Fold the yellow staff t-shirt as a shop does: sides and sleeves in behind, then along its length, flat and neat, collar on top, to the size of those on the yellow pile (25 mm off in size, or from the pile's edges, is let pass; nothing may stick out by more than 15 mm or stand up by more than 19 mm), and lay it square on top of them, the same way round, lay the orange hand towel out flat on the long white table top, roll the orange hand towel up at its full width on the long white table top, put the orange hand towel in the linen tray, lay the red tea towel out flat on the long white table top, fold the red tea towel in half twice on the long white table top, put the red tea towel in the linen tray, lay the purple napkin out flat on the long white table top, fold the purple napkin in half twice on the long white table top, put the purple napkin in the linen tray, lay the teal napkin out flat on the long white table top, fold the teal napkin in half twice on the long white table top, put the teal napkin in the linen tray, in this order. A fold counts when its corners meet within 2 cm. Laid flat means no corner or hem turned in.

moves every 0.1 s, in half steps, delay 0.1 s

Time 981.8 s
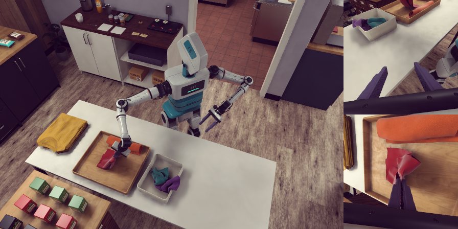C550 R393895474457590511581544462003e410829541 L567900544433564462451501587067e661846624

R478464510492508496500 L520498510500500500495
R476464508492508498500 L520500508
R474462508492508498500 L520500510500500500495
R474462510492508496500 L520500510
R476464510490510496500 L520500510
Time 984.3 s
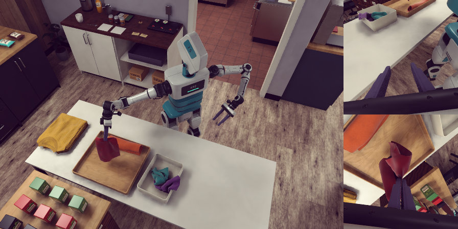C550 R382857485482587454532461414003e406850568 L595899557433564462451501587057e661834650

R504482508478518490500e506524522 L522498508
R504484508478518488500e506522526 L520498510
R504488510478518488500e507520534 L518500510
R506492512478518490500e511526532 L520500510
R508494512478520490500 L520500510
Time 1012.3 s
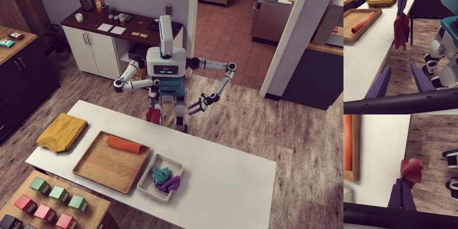C550 R459900591485592464533540586003e399827591 L539899587423564499500500600057e628828646

R496532488482500506500e540500487
R494530488482500506500e544496487
R494530488480500508500e546504485
R496528488480500508500e552508485
R498530490482500506500e556504487
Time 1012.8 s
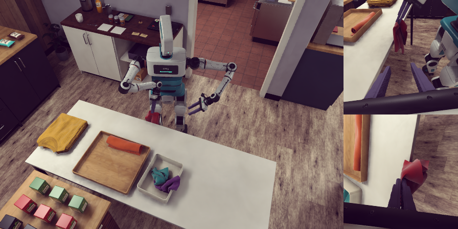C550 R458908588478582447530557577003e412828587 L539899587423564499500500600057e628828646

R496528490482500506500e550510489
R498516494
hold
R500498500500500500500
hold
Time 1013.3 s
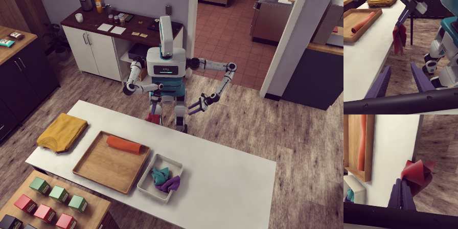C550 R458912586476577441528564572003e418829586 L539899587423564499500500600057e628829646

hold
hold
hold
hold
hold
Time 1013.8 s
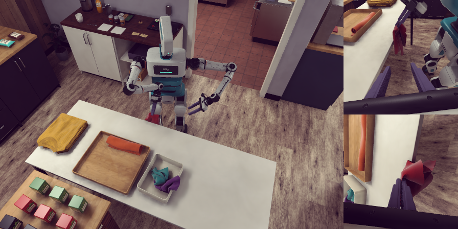C550 R458912586476577441528564572003e418829586 L539899587423564499500500600057e628829646

hold
hold
hold
hold
hold
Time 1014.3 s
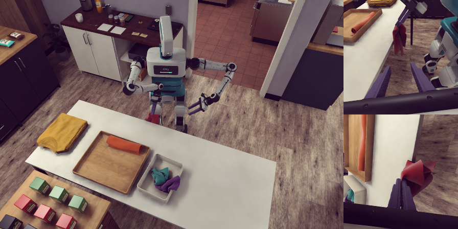C550 R458912586476577441528564572003e418829586 L539899587423564499500500600057e628829646

hold
hold
hold
hold
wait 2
R496510492502500500500
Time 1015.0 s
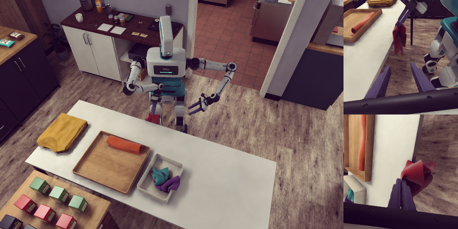C550 R457912586476577441528564572003e418829586 L539899587423564499500500600057e628829646

R492518484506500498500
R492522480508500496500
R494522482510500496500
R492520482510500498500
R492518482508500496500
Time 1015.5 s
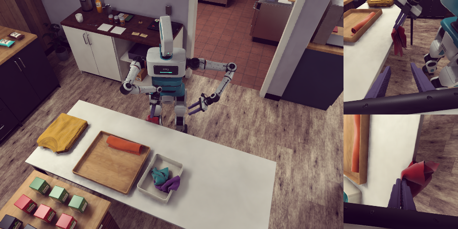C550 R455918582478582447530557577003e411828587 L539899587423564499500500600057e628829646

R494516482510500496500
R494514484512500496500
R494512484512500496500
R494512484512500494500
R494510482512500494500
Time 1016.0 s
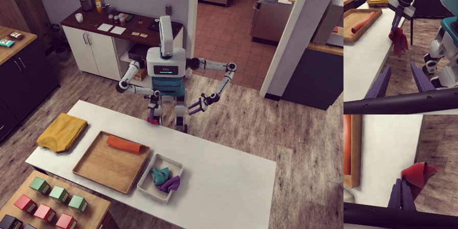C550 R454922577481588456532547582003e402826590 L539899587423564499500500600057e628829646

R494510482514500494500
R494510484514500496500
R494510486512500496500
R494508484512500494500
R494506484514500494500
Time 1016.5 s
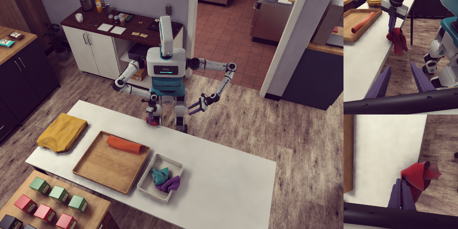C550 R452925573486594468534535587003e396824593 L539899587423564499500500600057e628829646

R494504484516500494500e486488508
R494504484514500494500e490488506
R494506484514500494500
R494506484514500494500
R494504484516500494500
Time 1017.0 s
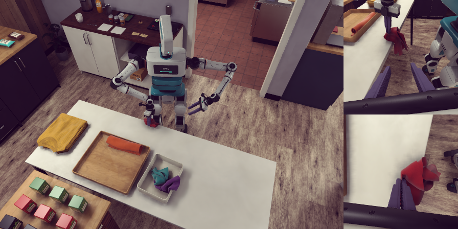C550 R450926568492598481536520591003e392822595 L539899588423564499500500600057e628828645

R494504484514500496500
R498502490508500496500
hold
hold
hold
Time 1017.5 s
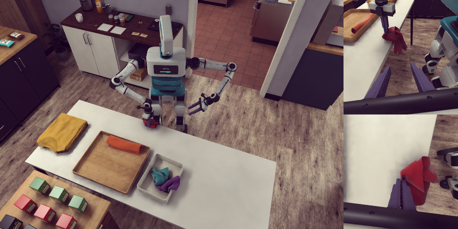C550 R449926566495599488536513592003e391822596 L539899587423564499500500600057e628828646

hold
hold
hold
hold
hold
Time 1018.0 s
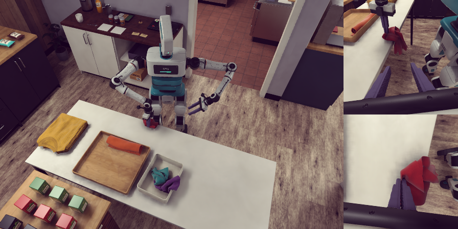C550 R449926566495599488536513592003e391822596 L539899587423564499500500600057e628828646

hold
hold
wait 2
R500500498500498500500
R498502486504494500500
R498502472510488498500
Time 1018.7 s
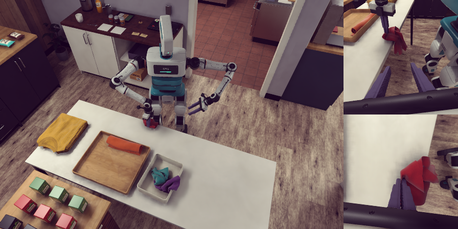C550 R449926566495599488535513593003e391822596 L539899587423564499500500600057e628828646

R497502464512484496500
R497502462512484496500
R497502464512486496500
R497502464510486496500
R493502464506488498500
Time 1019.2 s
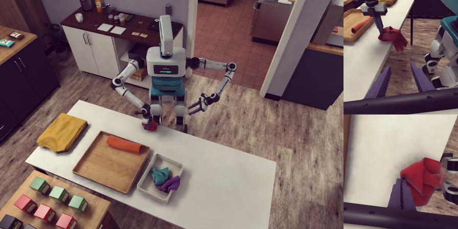C550 R449927556499600500523501597003e394825594 L539899587423564499500500600057e628828646

R491502464502492500500
R489502462498494500500
R489502462498494500500
R491502462498494500500
R491502464500494502500
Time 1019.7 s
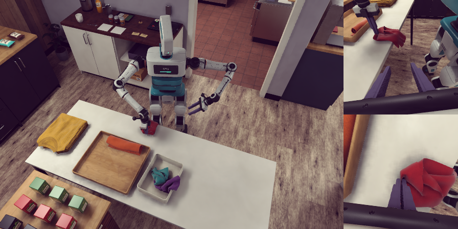C550 R446927546500600501515499599003e397827592 L539899587423564499500500600057e628828646

R489502468500498502500
R488500472498502500500
R486500474498504500500
R486502476500506500500
R488502476500506500500
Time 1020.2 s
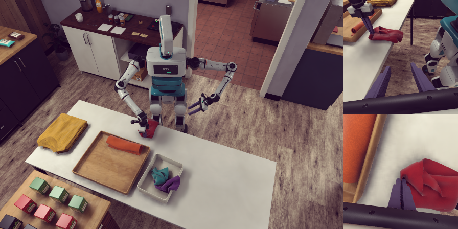C550 R443928538499600501516499599003e400829591 L539899587423564499500500600057e628828646

R488502476
R488502476500504500500
R490502478500506500500
R494502492498508500500
R500504506498510500500
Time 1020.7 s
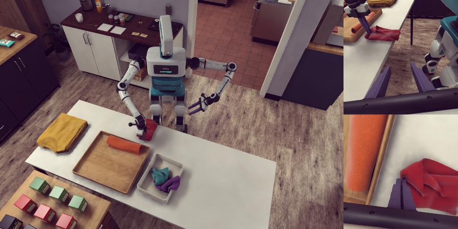C550 R440928532500600502521499598003e402831591 L539899587423564499500500600057e628828646

R502504512500510500500
R502504514500510500500
R502504508
hold
hold
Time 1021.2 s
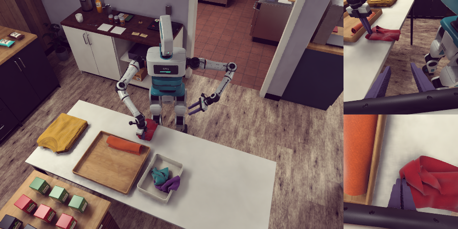C550 R440929535500600500528500596003e401831591 L539899587423564499500500600057e628828646

hold
hold
R504474510500508500500
R506446520500514500500
R508432522502514500500e482452508
R508434522502514500500
